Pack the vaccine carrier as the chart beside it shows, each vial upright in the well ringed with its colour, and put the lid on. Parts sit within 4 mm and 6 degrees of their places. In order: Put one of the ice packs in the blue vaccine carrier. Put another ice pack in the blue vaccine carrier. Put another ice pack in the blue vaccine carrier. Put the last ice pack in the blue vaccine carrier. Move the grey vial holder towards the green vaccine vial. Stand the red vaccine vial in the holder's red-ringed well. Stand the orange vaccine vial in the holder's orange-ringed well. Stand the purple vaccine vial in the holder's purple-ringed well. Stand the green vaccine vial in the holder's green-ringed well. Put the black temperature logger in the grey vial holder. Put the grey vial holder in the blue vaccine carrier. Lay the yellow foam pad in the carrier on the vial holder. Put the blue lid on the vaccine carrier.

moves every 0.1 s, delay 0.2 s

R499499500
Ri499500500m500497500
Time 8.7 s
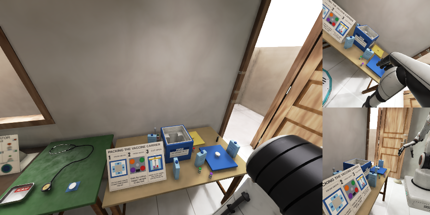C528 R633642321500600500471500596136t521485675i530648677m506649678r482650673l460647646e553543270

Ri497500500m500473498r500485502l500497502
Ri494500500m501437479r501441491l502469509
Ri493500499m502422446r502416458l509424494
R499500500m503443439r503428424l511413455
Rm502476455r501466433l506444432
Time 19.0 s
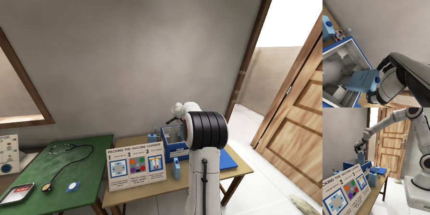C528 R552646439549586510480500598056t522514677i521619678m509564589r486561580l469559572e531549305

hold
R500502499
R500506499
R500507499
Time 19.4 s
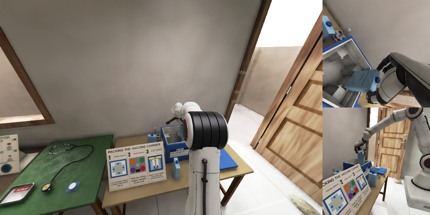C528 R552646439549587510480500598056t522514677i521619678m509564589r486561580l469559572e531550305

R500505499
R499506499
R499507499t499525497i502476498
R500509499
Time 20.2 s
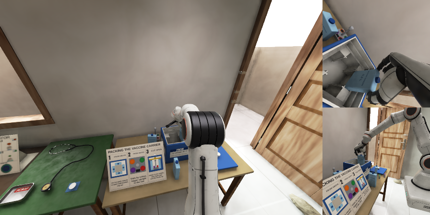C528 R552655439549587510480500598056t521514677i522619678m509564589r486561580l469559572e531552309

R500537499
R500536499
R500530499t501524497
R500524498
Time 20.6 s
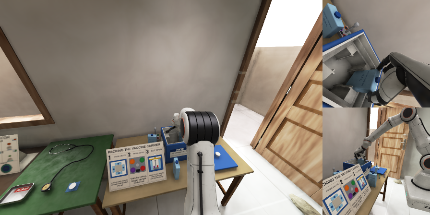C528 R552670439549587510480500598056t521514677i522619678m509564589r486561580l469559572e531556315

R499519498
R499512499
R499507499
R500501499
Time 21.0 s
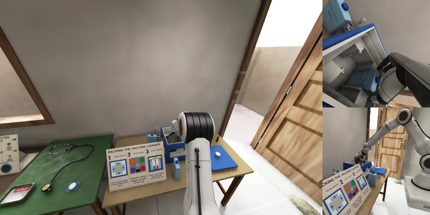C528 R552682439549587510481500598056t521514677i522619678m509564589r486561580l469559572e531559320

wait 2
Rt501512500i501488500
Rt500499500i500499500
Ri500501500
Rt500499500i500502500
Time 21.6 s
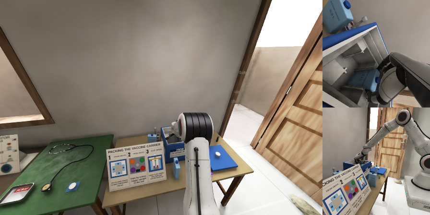C528 R552682439549586510480500598057t521513677i521620678m509564589r486561580l469559572e531560320

Rt500499500i500502500
Rt500498500i500503500
Rt501493500i501507500m500499506r500497504l501498504
Ri501507500m500499508r500495505
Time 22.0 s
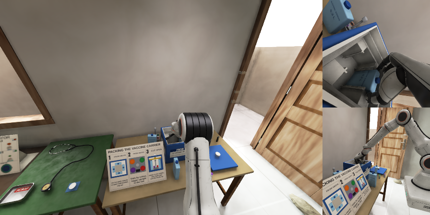C528 R552682439549586510480500598061t521511677i521623678m509564589r486561580l469559572e531560320

Rt501496500i501506500m500499508r500499507l501498508
Rm500500509r500499504l501498507
Rt500501500i500499500m500499509r500500509l501499508
Rt500505500i500496500r500499506l501499504
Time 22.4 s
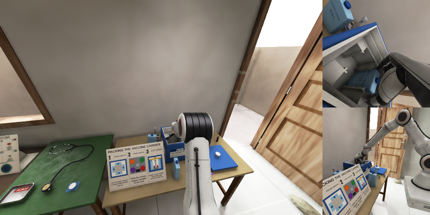C528 R552682439549586510480500598069t521505677i522629678m509562600r486558587l470556581e531560320

Rt500509501i500491501m500500499r500500502l500501500
Rt500512500i500488500m500500495r500500496l501500496
R501500499t500507500i500491500l501501496
Ri500496500m500500496r500500496l501501496
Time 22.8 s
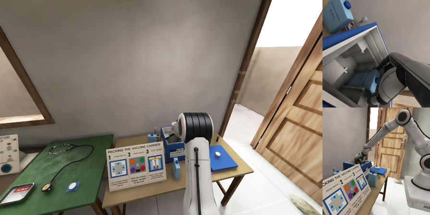C528 R552682439549586510480500598059t521512677i521622679m509562602r486557590l470556582e531560320

Rm500500496r500501496l501501497
Ri500499500m500500496l500501497
Rt500502500m500500499r499501499l500500499
Rt500501500i501500500m500500502r499501502l500500501
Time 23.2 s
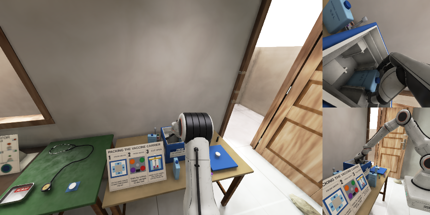C528 R552682439549586510480500598057t521513677i521621678m509562596r486558585l470557577e531560320

Rm500500504r500500503l500499503
Ri500501500m500500504r500500504l501499503
Rt500501500m500500503r500500503l501499503
Rm500500503r500500503
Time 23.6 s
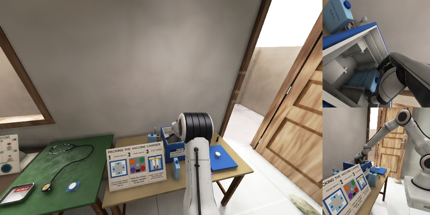C528 R552682439549586510480500598058t521512677i521621678m509562600r486558589l470556580e531560320

Rl500500502
R500496499t501500500i500501500m500500502
R500488499t500496500i500503500m500500502r500500502l500500501
R500478499t500493500i500506500m500500503r500500503l500499502
R500470499t500492500i500506500
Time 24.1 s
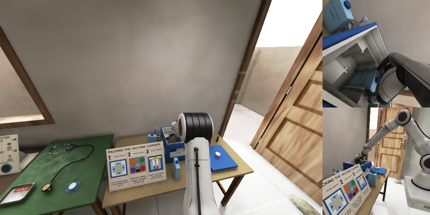C528 R552681439549586510480500598058t521512677i521622678m509562603r486558591l470556583e531559319

R500464497500500501500
R499458493500500502500
R497458485499501504500l501500500
R494462476498501507500
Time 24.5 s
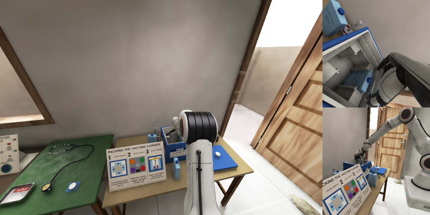C528 R552667438548587511480499598069t521504677i521629678m509562605r486557594l469555584e531553311

R491471468497501509500
R489480460497502511500
R488489455497502512500
R489495453496502513500
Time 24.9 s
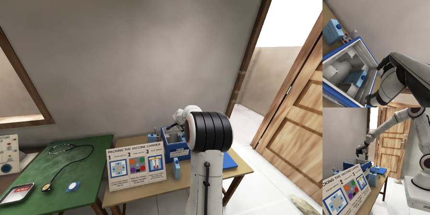C528 R548652425537592508481499598070t521504677i521629678m509562605r486558594l470555585e532545295

R489499453496502514500
R488501454496502514500
R488502452496502514500
R488502452496502514500
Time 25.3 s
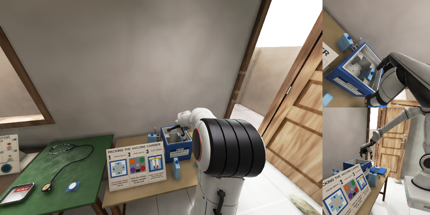C528 R542651405519598505484498599070t521503677i521629678m509562605r486558594l470555585e532541278

R488505453496502515500
R489510455496502515500
R492517462496502515500
R495524472496502515500
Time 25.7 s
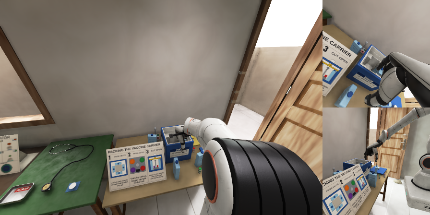C528 R536653387501600502486498599070t521503677i521629678m509562605r486558594l470555585e531540263

R498532484497502513500
R501537493498501511500
R502537498498501508500
R502532500499501505500
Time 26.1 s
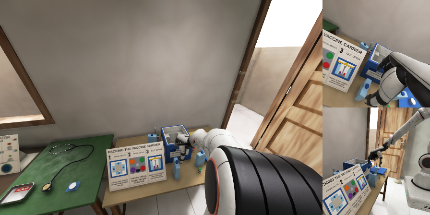C528 R533664377481598499489499599070t521503677i521629678m509562605r486558594l470555584e532540269

R500526499500501503500
R500519498
R500511498500500500500
R500504499
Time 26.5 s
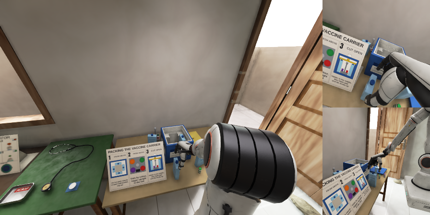C528 R533677377474597498490500600070t521503677i521629678m509562605r486558594l470555584e536541280

hold
hold
hold
hold
hold
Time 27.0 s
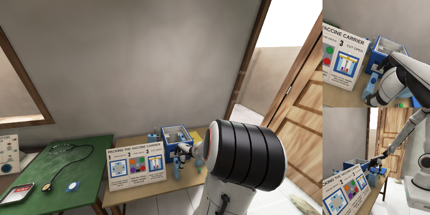C528 R533679377474597498490500599070t521503677i521629678m509562605r486558594l470555584e536541281

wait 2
R500506503
R499512507
R499516505
R500517501t500503500i500498500
R501514499t500505500i500495500
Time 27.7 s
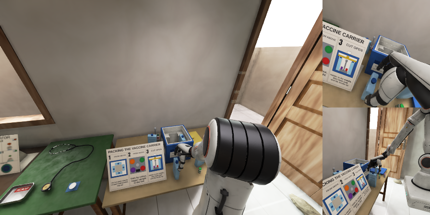C528 R533684379474597497490500599070t521503677i521629678m509562605r486558594l470555584e538543286

R501509499
R500503500t500505500i500495500
Rt500504500i500495500
Rt500504500i500495500
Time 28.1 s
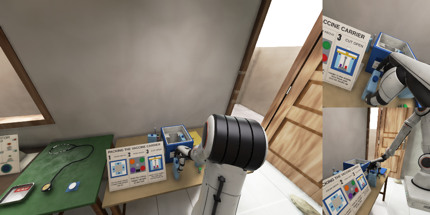C528 R533688379474597498490500599063t521508677i521624678m509562605r486558594l470555584e539544291

Rt500504500i500495500
Rt500499500i501500500
Rt500507500i501492500m500500499r500500499l500500499
Rt500516499i501484499m500499495r500500496l501500496
Rt501524498i501477498
Rm500500495r500500496l501501496
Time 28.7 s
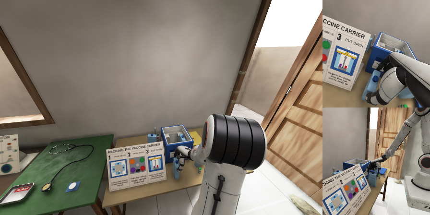C528 R533688379474597498490500599057t521512677i522619678m509562605r486558593l470555584e539544290

Rt502525498i502475498m500500495r500500496l501501496
Rr500500496
Rm500500496r500501496l500501497
R500498499m500500496r499501496l500501497
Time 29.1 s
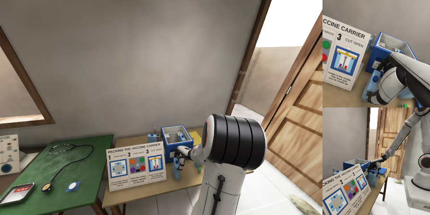C528 R533688379474597498490499599055t521513677i521618678m509561597r486557587l471556578e539544290

R500491499
R500481500m500500496r499501496l500501497
R500470500
R500462499m500501497r500501497l500501498
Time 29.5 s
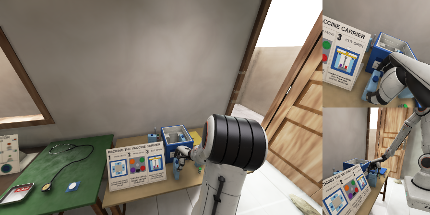C528 R533686378474597498490500599055t521513677i521618678m509561593r486558584l470557575e538543287

R500453500m500502498r500502498l500501498
R500449500
R501446500
R501446500
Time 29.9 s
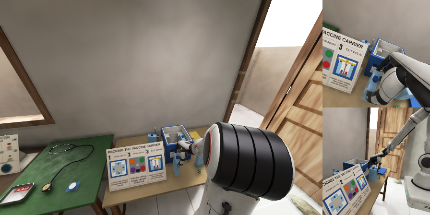C528 R533666379474597499490499600056t521513677i521618678m509563590r486560580l469559572e533540271

R500446500
R500445501
R500445503
R499447507
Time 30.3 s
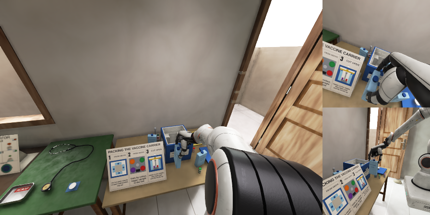C528 R533646379474597499490499600056t521513677i521618678m509563589r486560580l469559572e529540258

R496450517499499500500
R493456528499498500500
R491469539499497501500
R490480547500497501500
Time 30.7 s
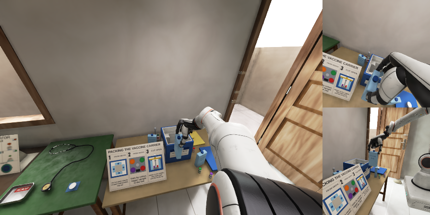C528 R532624384475597498490499599056t521513677i521618678m509563589r486560580l469559572e529540258

R489490550501497501500
R488496550501498501500
R489501550501498500500
R488504551502498500500
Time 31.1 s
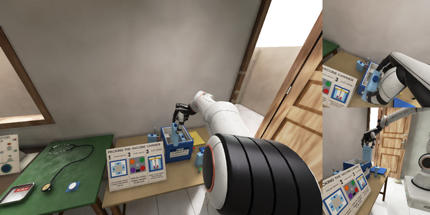C528 R527617404474597495485501599056t521513677i521618678m509563589r486560580l469559572e533541278

R489512547502498501500
R490522542502498501500
R493534531
R495542520
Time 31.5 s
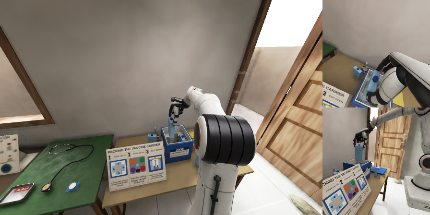C528 R522622425475597493481502598056t521513677i521618678m509563589r486560580l469559572e536547299

R498540509
R500534502
R501524499
R501517498502500500500
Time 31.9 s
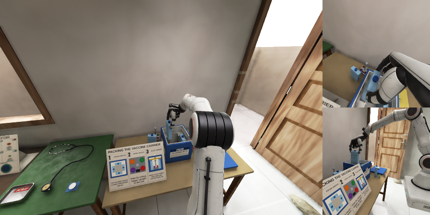C528 R520639433475596493480501598056t521513677i521618678m509563589r486560580l469559572e536551307

R501507498
hold
hold
R500498499
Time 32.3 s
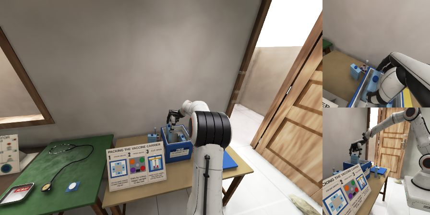C528 R520646433474597495480500598056t521513677i521618678m509563589r486560580l469559572e536551308

hold
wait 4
R500500498
R500503498
R500505498
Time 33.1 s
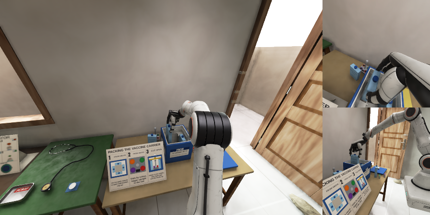C528 R520647433474597495480500598056t521513677i521618678m509563589r486560580l469559572e536551308

R500505499
R500506499
R500507499
R500510499
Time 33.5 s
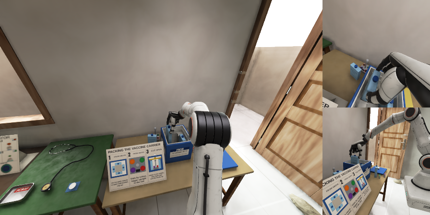C528 R520649433474597495480500598056t521513677i521618678m509563589r486560580l469559572e536552309

R500514499
R500523499
R500531499
R500539498
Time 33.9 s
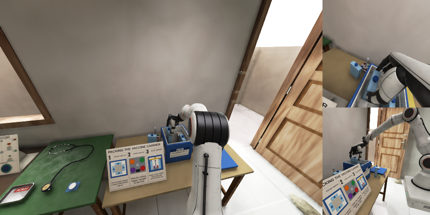C528 R520659433474597495480500598056t521513677i521618678m509563589r486560580l469559572e537554311

R501542498
R501538499
R500531499
R500520498
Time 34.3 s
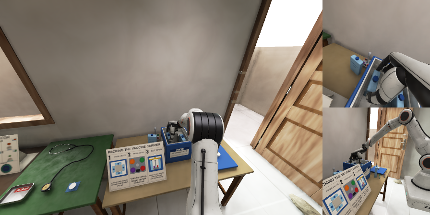C528 R520675433474597495480500598056t521513677i521618678m509563589r486560580l469559572e538559318

R501511498
R501504499
hold
hold
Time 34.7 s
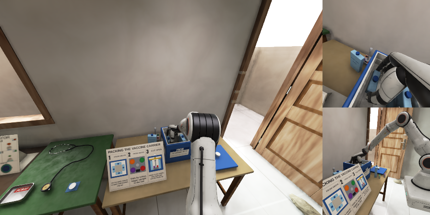C528 R520682433474597495480500598056t522513677i521618678m509563589r486560580l469559572e538561321

Rt501519499i501482499r500501499
Rt500506500i500494500r500501500
Rt500499500i500501500r500499500
Rt500498500i500501500r500499500
Rt500498500i500502500
R500498499t500498500i500502500
Rt500495500i500506500m500499502r500500502l500499502
Rm500499508r500499502l500499504
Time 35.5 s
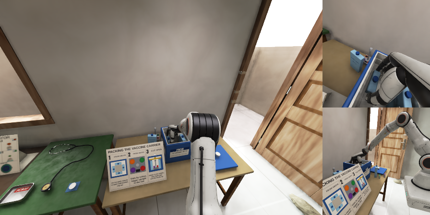C528 R520681433474597495480500598061t521510677i521621678m509563589r486560580l469559572e538561321

Rt500498500m500499508r500498508l500498504
Rm500500509r500499506l501498508
R500498499m500500508r500499504l501499505
R500489499m500500507r500500503
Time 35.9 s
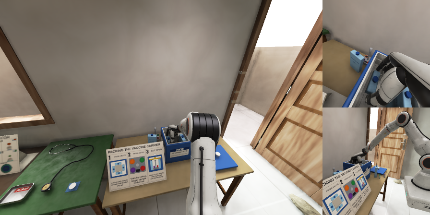C528 R520681433474597495480500598066t521506677i521626678m509562598r486558586l469557577e538561321

R500479499500501500500r500500503l501500502
R500469499500505500500m500500502r500500503l501500502
R499465498500509500500r500500503l500500502
R499466498500512500500r499500503l500500502
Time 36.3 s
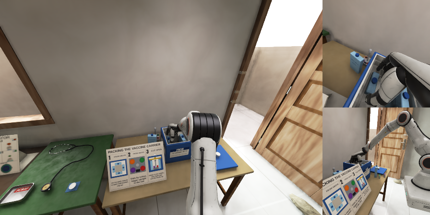C528 R520674433474597496484499599066t521506677i521626678m509562605r486558590l470556582e537557317

R500471498499513499500
R500476499499514499500r500499502l501499502
R499480500500513500500
R498484500500511500500
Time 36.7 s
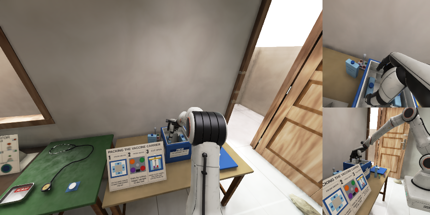C528 R520661433474596501504500600066t521506677i521626678m509562605r486558593l469556584e534551308

R499487501500510499500
R498489502500510499500
R497490503500510499500
R496492504500510499500
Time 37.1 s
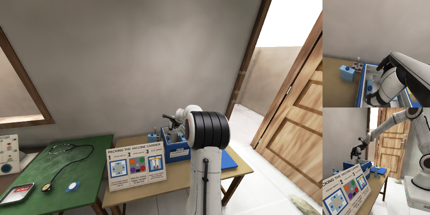C528 R520655434474596505519500598066t521506677i521626678m509562605r486557593l470555585e532549304

R495493505500510500500
R495493506500510500500
R494494507500511499500
R493495509500512499500
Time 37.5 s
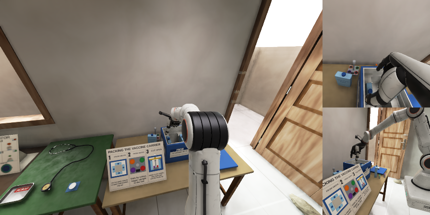C528 R518652436475596509534500594066t521506677i521626678m509562605r486557593l470555585e530549304

R492496511500513500500
R490497515500514500500
R489498516500515499500
R490499515500514499500
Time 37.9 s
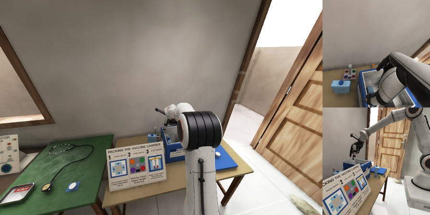C528 R514650443477596514553500585066t521506677i521626678m509562605r486557593l470555585e526551307

R491499512501511500500
R495499506501506500500
hold
hold
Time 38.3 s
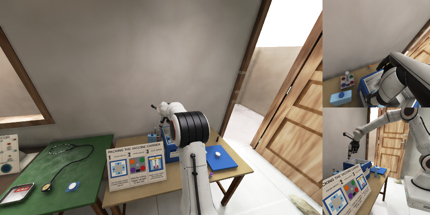C528 R511650448480596517566500575066t521506677i521626678m509562605r486557594l470555585e522555312

R500499499500500500500
hold
hold
B501500500
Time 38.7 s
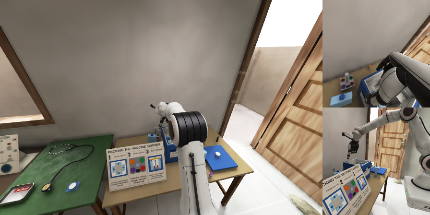C528 R511650448480596518566500575066t521506677i521626678m509562605r486557593l470555585e522555313

B507504500
B520511500
B533518500
B543523500
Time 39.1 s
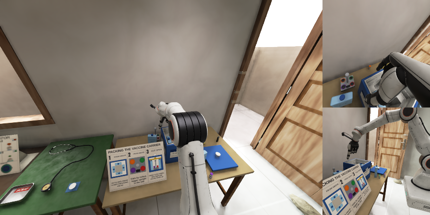C528 R511650448480596518566500575066t521506677i521626678m509562605r486557593l470555585e520555315

B548526500
B548527500
B544524500
B536519500
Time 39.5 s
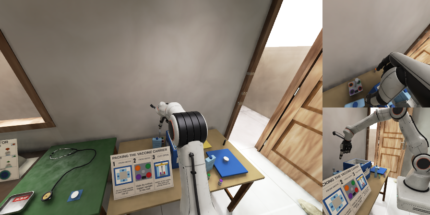C528 R511650448480596518566500575066t521506677i521626678m509562605r486557593l470555585e520555315

B525513500
B511506500
hold
hold
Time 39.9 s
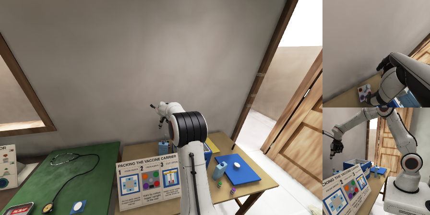C528 R511650447481597517566500575066t521506677i521626678m509562605r486557594l470555585e523554311

R501500500500500500500
hold
hold
hold
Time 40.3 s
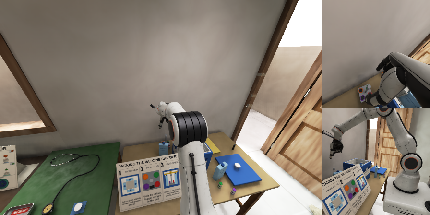C528 R511650448481597517566500575066t521506677i521626678m509562605r486557594l470555585e522555313

R499499493500503500500t500497500i500503500
R498500487500507500500
R497500482500511500500t500498500
R497501478500514500500
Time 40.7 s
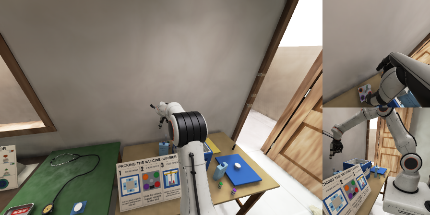C528 R511650445481596518570500571069t521504677i521628678m509562605r486557594l470555585e522554311

R496503474500516500500
R495503473500517500500
R495505474499517499500
R496507476499518499500
